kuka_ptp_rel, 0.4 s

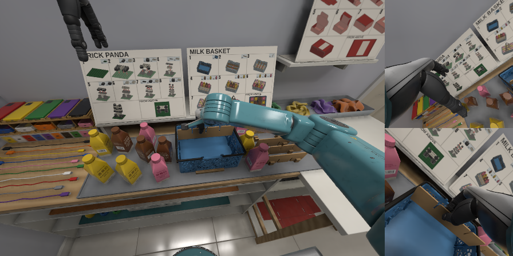R joints 79 33 -72 115 36 -93 74, 541 -114 133, 7 -1 -100, 100 -5 7, 0, tips 15 40 124, 20 52 125, 4 52 124. L joints 114 24 -51 86 65 -115 50, 542 148 442, 0 0 -100, -100 0 0, 96, tips 15 12 123, 21 -106 124, 4 -106 125. Torso joints 254. Camera 171 -14 512, 71 -13 -69, -18 -98 0

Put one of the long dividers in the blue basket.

R: PTP_REL {A1 -1.26, A2 0.04, A3 -0.70, A4 -0.08, A5 -1.46, A6 0.85, A7 0.44}
